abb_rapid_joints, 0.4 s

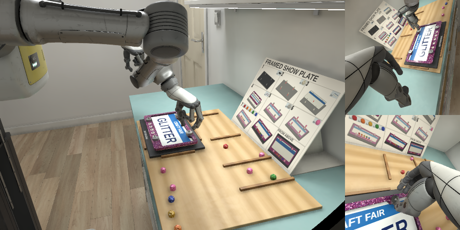R joints 83 22 -104 105 55 -90 149, 582 8 83, -3 2 -100, 77 -64 -4, 29, tips 15 29 134, 26 74 136, 7 74 136, -11 44 72. L joints -20 96 2 138 83 -37 -1, 430 385 212, 0 0 -100, -71 71 0, 18, tips 16 -27 122, 17 -75 124, 7 -47 80, -11 -43 72. Torso joints 789. Base. Camera 365 -861 500, 17 91 -39, 98 -21 -7
T_ROB_R: MoveAbsJ [82.6,21.7,-104.2,104.6,54.7,-90.2,148.8], vmax, fine, tool0;
T_ROB_R: g_MoveTo 28.7;
T_ROB_R: Set_thumb [15.0,29.1,134.1];
T_ROB_R: Set_index [26.0,73.6,135.8];
T_ROB_R: Set_middle [7.1,74.5,136.0];
T_ROB_R: Set_ring [-10.6,43.8,71.5];
T_ROB_L: MoveAbsJ [-19.8,96.4,2.4,137.5,83.3,-36.9,-1.4], vmax, fine, tool0;
T_ROB_L: g_MoveTo 18.1;
T_ROB_L: Set_thumb [15.7,-26.5,122.1];
T_ROB_L: Set_index [17.4,-74.7,124.0];
T_ROB_L: Set_middle [6.5,-47.0,80.3];
T_ROB_L: Set_ring [-10.7,-43.1,71.6];
Set_torso [789.0];
Set_base [0.0,0.0,0.0];

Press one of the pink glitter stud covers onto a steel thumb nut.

T_ROB_R: MoveAbsJ [83.3,21.2,-103.8,104.2,55.7,-90.4,148.5], vmax, fine, tool0;
T_ROB_R: g_MoveTo 27.7;
T_ROB_R: Set_thumb [15.1,28.8,134.1];
T_ROB_R: Set_index [25.9,72.9,135.8];
T_ROB_R: Set_middle [7.0,72.4,135.0];
T_ROB_R: Set_ring [-10.6,43.8,71.7];
T_ROB_L: MoveAbsJ [-19.6,96.3,2.1,137.6,83.0,-36.9,-1.3], vmax, fine, tool0;
T_ROB_L: g_MoveTo 18.0;
T_ROB_L: Set_thumb [15.4,-26.7,122.0];
T_ROB_L: Set_index [16.6,-74.4,123.5];
T_ROB_L: Set_middle [6.5,-47.1,81.0];
T_ROB_L: Set_ring [-10.7,-43.1,71.7];
Set_base [0.0,0.2,0.0];
